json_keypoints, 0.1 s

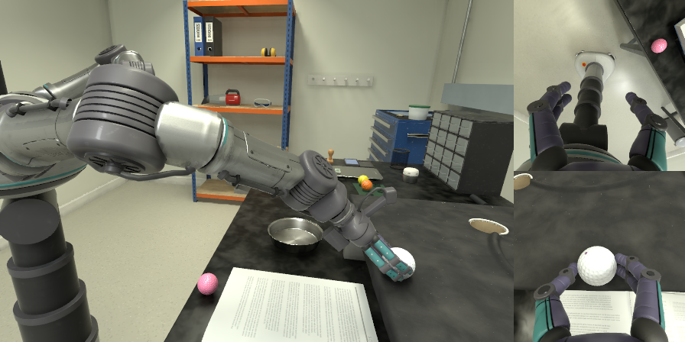R 424 -524 196, 58 -50 -65, -65 -76 0, 38, tips 0 -28 96, 8 21 97, -8 21 97. L 224 -31 262, 0 0 -100, 0 -100 0, 59, tips 0 35 97, 8 -35 97, -8 -35 97. Camera 65 -697 433, 55 78 -30, 82 -57 2
{"right": {"points": [355.3, -464.4, 273.4, 443.2, -502.4, 195.6, 405.4, -546.0, 195.6], "thumb": [0.0, -27.7, 96.2], "index": [7.6, 21.3, 97.0], "middle": [-7.6, 21.4, 96.9]}, "left": {"points": [223.8, -31.0, 381.7, 223.8, -70.5, 261.6, 223.7, 8.6, 261.7], "thumb": [0.0, 34.9, 96.5], "index": [7.6, -35.4, 96.8], "middle": [-7.6, -35.4, 96.8]}}

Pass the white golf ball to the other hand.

{"right": {"points": [351.2, -460.4, 292.0, 434.3, -504.0, 214.2, 406.2, -536.4, 214.1], "thumb": [0.0, -20.3, 95.4], "index": [7.6, 15.7, 96.1], "middle": [-7.6, 15.8, 96.1]}, "left": {"points": [224.0, -31.2, 381.4, 224.1, -70.4, 261.4, 224.0, 8.1, 261.4], "thumb": [0.0, 36.9, 96.6], "index": [7.6, -36.4, 96.8], "middle": [-7.6, -36.4, 96.8]}}
